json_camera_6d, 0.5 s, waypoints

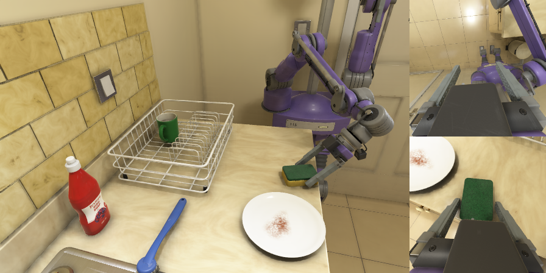R 308 113 763, -66 65 37, -3 -52 86, 78. L 591 -369 767, 7 85 52, -96 -9 28, 80. Camera 536, -7 -85 -52
{"right": {"position": [0.308, 0.113, 0.763], "rotation": [-0.752, -0.552, -0.360, -0.030, -0.517, 0.855], "gripper": 0.078}, "left": {"position": [0.591, -0.369, 0.767], "rotation": [-0.286, 0.515, -0.808, -0.956, -0.095, 0.278], "gripper": 0.080}}

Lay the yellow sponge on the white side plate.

{"right": {"position": [0.308, 0.114, 0.764], "rotation": [-0.754, -0.551, -0.359, -0.029, -0.517, 0.855], "gripper": 0.048}, "left": {"position": [0.590, -0.369, 0.768], "rotation": [-0.286, 0.515, -0.808, -0.956, -0.095, 0.278], "gripper": 0.080}}
